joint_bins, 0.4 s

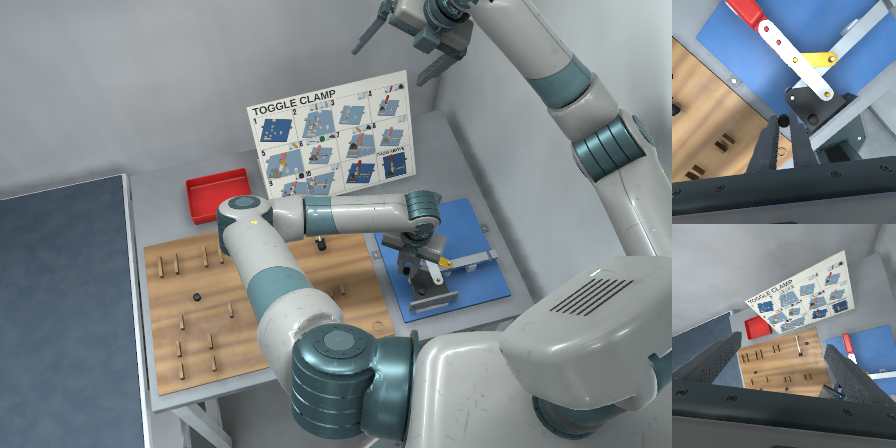R joints 84 -10 -49 70 62 -97 72, 683 221 557, 23 43 -87, -2 -89 -45, 128. L joints 56 34 -86 111 58 -86 63, 485 133 107, 0 0 -100, -25 -97 0, 17. Torso joints 929. Camera -100 211 1292, 50 8 -86, 13 -99 -1

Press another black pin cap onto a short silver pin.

128 128 128 128 128 128 128 255 127 120 125 113 127 134 109 1 128
